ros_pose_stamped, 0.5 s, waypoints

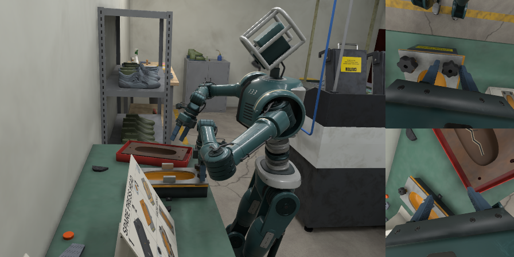R 416 -113 165, 41 13 -90, -45 -84 -32, 80. L 301 120 95, 0 -1 -100, 0 100 -1, 47. Base. Camera 379 1345 697, -2 -95 -31, -100 0 6
right_pose: {position: {x: 0.4161, y: -0.1131, z: 0.1651}, orientation: {x: -0.940, y: 0.261, z: -0.186, w: 0.118}}
right_gripper: {position: 0.0800}
left_pose: {position: {x: 0.3014, y: 0.1202, z: 0.0955}, orientation: {x: -0.001, y: 1.000, z: -0.004, w: 0.002}}
left_gripper: {position: 0.0468}
base: {forward: 0.0000, left: 0.0000, turn_left: 0.000}

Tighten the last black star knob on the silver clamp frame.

right_pose: {position: {x: 0.4163, y: -0.1131, z: 0.1652}, orientation: {x: -0.940, y: 0.261, z: -0.186, w: 0.118}}
left_pose: {position: {x: 0.3010, y: 0.1199, z: 0.0953}, orientation: {x: -0.492, y: 0.871, z: -0.005, w: 0.001}}
